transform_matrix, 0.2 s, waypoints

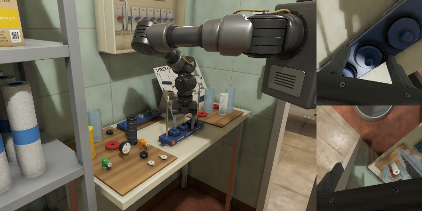R 291 -126 422, 0 0 -100, 0 100 0, 110. L 434 306 32, 1 0 -100, -36 -93 0, 72. Base. Camera -445 726 481, 89 -30 -34, -31 -95 1
right matrix: -1.000 0.002 0.000 0.291 0.002 1.000 0.002 -0.126 0.000 0.002 -1.000 0.422; gripper: 0.110
left matrix: 0.932 -0.361 0.006 0.434 -0.361 -0.932 -0.002 0.306 0.007 0.000 -1.000 0.032; gripper: 0.072
base: 0.000 0.000 0.000

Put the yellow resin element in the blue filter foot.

right matrix: -1.000 0.002 0.000 0.291 0.002 1.000 0.002 -0.125 0.000 0.002 -1.000 0.423
left matrix: 0.923 -0.386 -0.002 0.437 -0.386 -0.923 0.000 0.312 -0.002 0.001 -1.000 0.060
